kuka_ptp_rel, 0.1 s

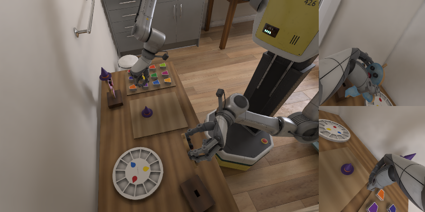R joints 96 63 -117 94 -117 32 -109, 671 -279 120, 0 0 -100, 100 3 0, 0, tips 19 45 122, 20 56 124, 7 49 67, -12 47 60. L joints 19 13 -33 99 -55 -61 136, 706 140 201, 91 -31 -27, -38 -88 -28, 73, tips 11 -6 134, 26 -94 135, 7 -95 135, -11 -46 60. Torso joints 744. Camera 886 307 689, -29 -57 -77, -85 52 -7

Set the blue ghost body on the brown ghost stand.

R: PTP_REL {A1 -0.11, A2 -1.35, A3 0.37, A4 -0.89, A5 0.50, A6 -0.02, A7 -0.44}
L: PTP_REL {A1 -0.14, A2 -0.40, A3 1.25, A4 -1.21, A5 -2.07, A6 0.20, A7 3.27}
L: GRIP(57.8)
